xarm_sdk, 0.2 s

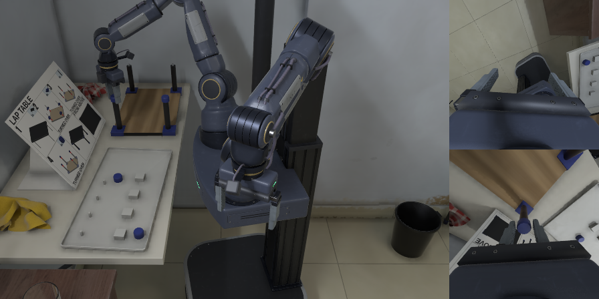R 424 -346 154, 0 0 -100, -54 84 0, 37. L 124 448 268, 0 0 -100, 78 -62 0, 110. Base. Camera 303 1082 918, -16 -79 -59, -98 20 0
right.set_servo_cartesian([423.7, -346.4, 154.3, 179.9, -0.1, -147.1])
right.set_gripper_position(286)
left.set_servo_cartesian([123.8, 448.1, 268.0, 179.8, -0.1, 51.5])
left.set_gripper_position(850)
base.move(0.0, 0.0, 0.0)

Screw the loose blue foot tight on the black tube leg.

right.set_servo_cartesian([423.7, -346.4, 154.3, 179.9, -0.1, -129.1])
left.set_servo_cartesian([123.9, 448.1, 268.1, 179.8, -0.1, 51.5])
base.move(0.2, 0.1, 0.0)
